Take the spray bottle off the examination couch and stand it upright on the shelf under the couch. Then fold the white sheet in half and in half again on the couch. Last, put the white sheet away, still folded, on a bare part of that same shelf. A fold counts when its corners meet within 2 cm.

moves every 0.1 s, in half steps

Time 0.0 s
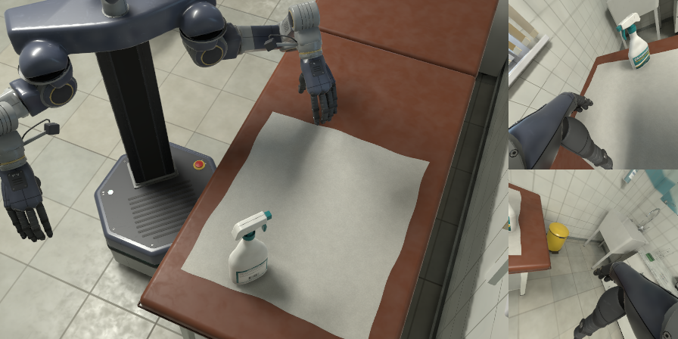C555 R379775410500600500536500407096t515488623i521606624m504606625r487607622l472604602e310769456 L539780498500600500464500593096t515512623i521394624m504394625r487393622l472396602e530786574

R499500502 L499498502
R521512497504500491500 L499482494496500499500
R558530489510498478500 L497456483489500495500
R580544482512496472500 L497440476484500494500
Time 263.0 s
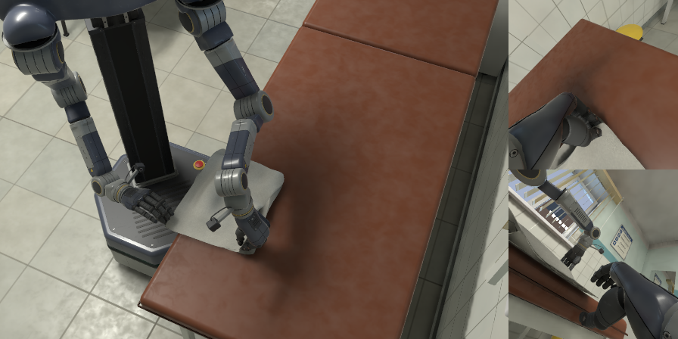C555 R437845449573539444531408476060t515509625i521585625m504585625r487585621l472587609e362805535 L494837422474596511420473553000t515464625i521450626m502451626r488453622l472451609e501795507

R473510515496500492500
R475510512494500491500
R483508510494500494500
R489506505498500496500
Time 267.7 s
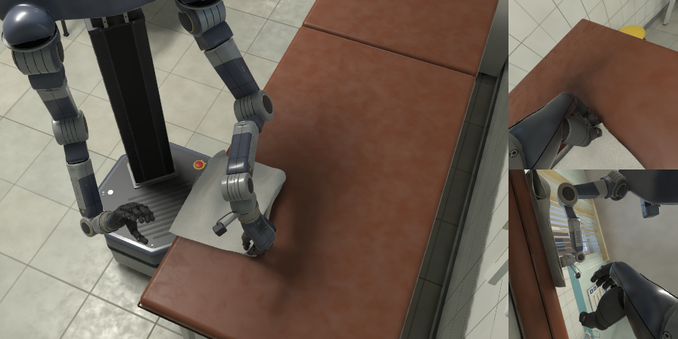C555 R427839435570486430527414544060t515509625i521585625m504585625r487585621l472587609e368812505 L499840420477597509419476554000t515464625i521450626m505450627r487451622l472449609e501795507

L499498502490498486500t500514499i500476501m498473501r499468502l498473502
L502498501490498486500t500525499i499473500m500467500r500471500l500473500
L503496499491500484500t500529500i499478499m500476499r501484498
L502496501491500484500t500515500i500487499r501492498l502490498
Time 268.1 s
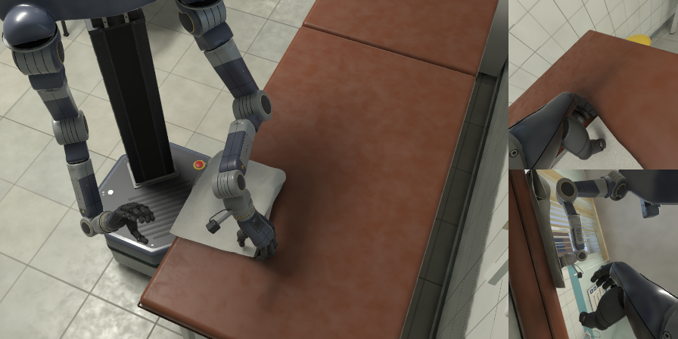C555 R427839435570486430527414544060t515509625i521585625m504585625r487585621l472587609e368812505 L500839420489599501417490555054t515489624i521421626m504418626r487421622l471419610e500798511

L502496501490498486500r501495499l502494499
L503498499490498486500
L501498498490500486500t500499500e500502507
L501496498491500484500
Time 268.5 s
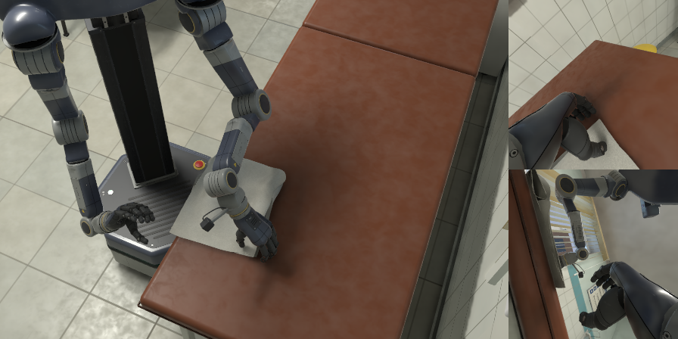C555 R427839435570486430527414544060t515509625i521585625m504585625r487585621l472587609e368812505 L501839419499600495416502555056t515489624i521418626m504417625r488417622l473415610e499799512

L506498499491498484500
L507500497492498487500
L508500498494500494500
L509500497
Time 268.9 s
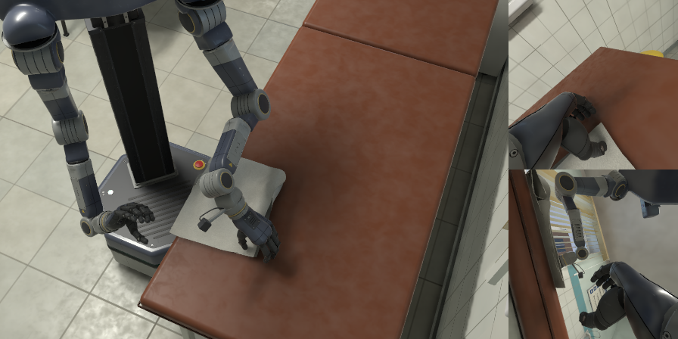C555 R427839435570486430527414544060t515509625i521585625m504585625r487585621l472587609e368812504 L503839418506599490416510554056t515489624i521418626m504417625r488417622l473415610e499799514

L511498495
L512496493
L512498496
L509498497
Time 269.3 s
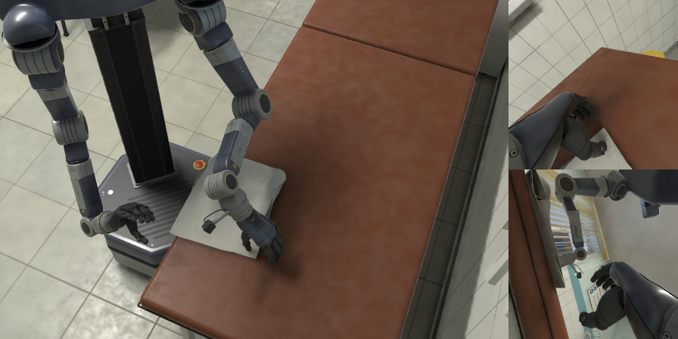C555 R427839435570486430527414544060t515509625i521585625m504585625r487585621l472587609e368812504 L505839417506599490416510554056t515489624i521418626m504417625r488417622l473415610e499799513

L511498495
L511496495
L509488497
L507478497
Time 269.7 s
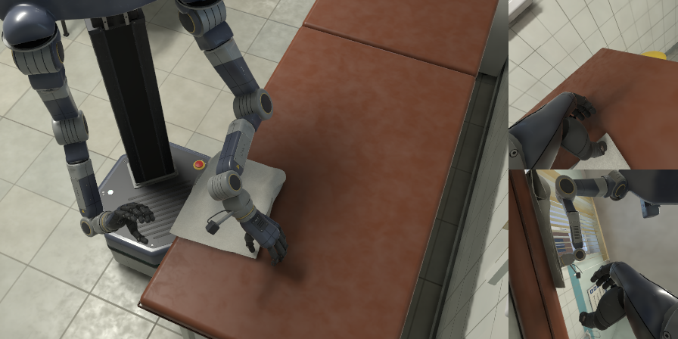C555 R427839435570486430527414544060t515509625i521585625m504585625r487585621l472587609e368812504 L507837415506599490416510554056t515489624i521418626m504417625r488417622l473415610e500798512

L504470498
L496464502
L472458517499496497500
L447456532497492493500e493504500
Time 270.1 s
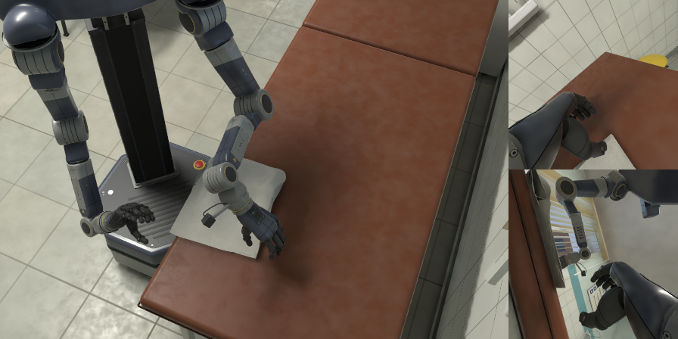C555 R427839435570486430527414544060t515509625i521585625m504585625r487585621l472587609e368812504 L504829417507599489415512552056t515489624i521418626m504417625r488417622l473415610e500797511

L431468538496492495500
L424484538498494496500
L422496537499496497500
L422502537499496497500
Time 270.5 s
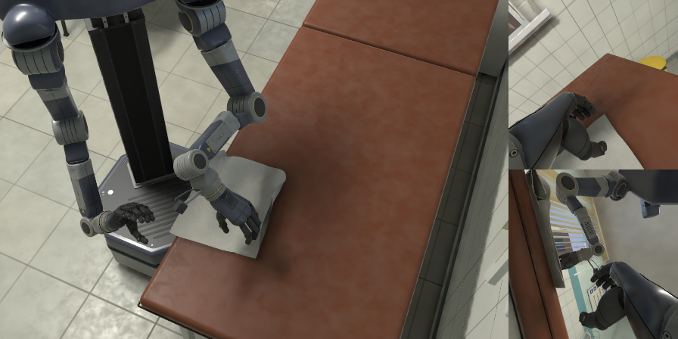C555 R427839435570486430527414544060t515509625i521585625m504585625r487585621l472587609e368812504 L488826425511599488414515548056t515489624i521418626m504417625r488417622l473415610e496800512

L420504536499494497500
L420506536e475506488
L426510535500496500500
L434514530500496500500
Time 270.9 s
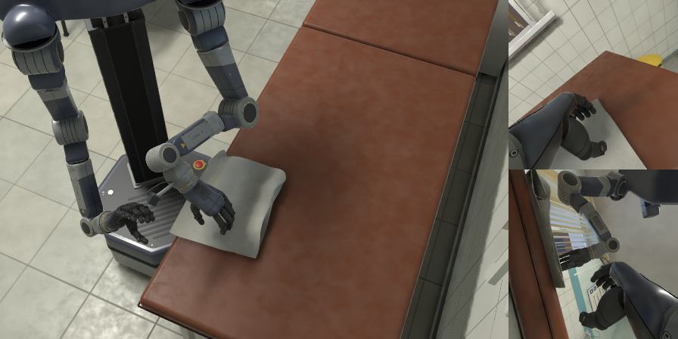C555 R427839435570486430527414544060t515509625i521585625m504585625r487585621l472587609e368812505 L471828433513598487412517545056t515489624i521418626m504417625r488417622l473415610e490802511

L450520524
L466526518501498498500
L477528513
L482528509
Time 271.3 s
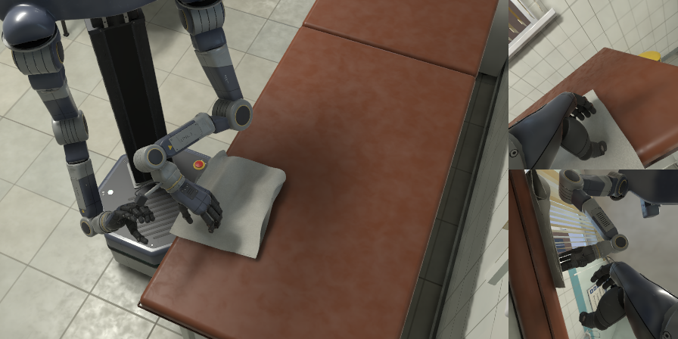C555 R426839435570486430527414544060t515509625i521585625m504585625r487585621l472587609e368812505 L464834436514598488412518544056t515489624i521418626m504417625r488417622l473415610e485803511

L489518505
hold
hold
L499506502
L499514502
